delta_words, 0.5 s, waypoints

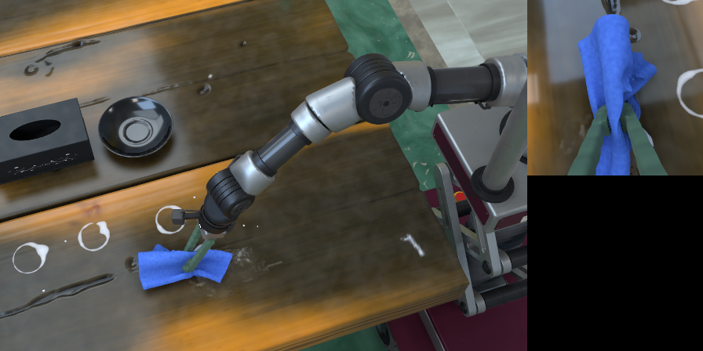R -127 1571 745, -36 92 -13, -32 1 95, 6. Camera 2354, 2 85 52, 100 -2 0

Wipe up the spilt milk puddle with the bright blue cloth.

R right 18 down 4 away 8 tipright 1 open 2
